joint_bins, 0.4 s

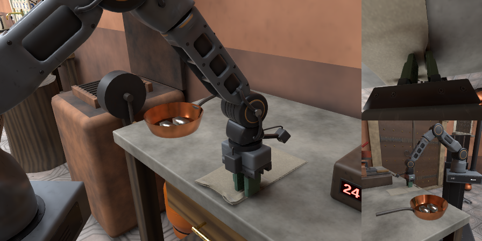R joints 59 48 97 -4 34 -10, 303 -415 15, -2 -3 -100, -71 -70 4, 20. Torso joints 513. Camera -303 -389 452, 90 16 -41, 14 -99 -8

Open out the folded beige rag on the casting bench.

126 127 129 128 128 130 48 128
